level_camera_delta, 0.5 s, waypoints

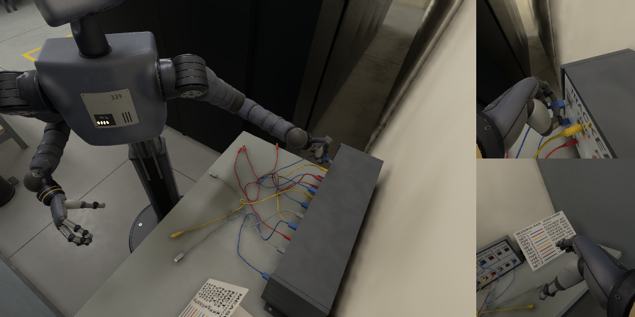R -411 737 353, 89 46 -3, 7 -20 -98, 96, tips 15 -12 123, 21 106 124, 4 106 125, -13 107 122, -28 104 102. L 379 808 669, 45 86 -24, -52 3 -85, 5, tips 18 -33 107, 19 -60 109, 7 -45 63, -10 -43 56, -22 -42 51. Base. Camera 979, 2 77 64, 100 -3 0

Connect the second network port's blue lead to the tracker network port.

R499500501499499501500t500500500i500500500m500500500r500500500l500500500 L506500496500500500495t502477484i505524482m500501500r500500500l501501501 B500500500
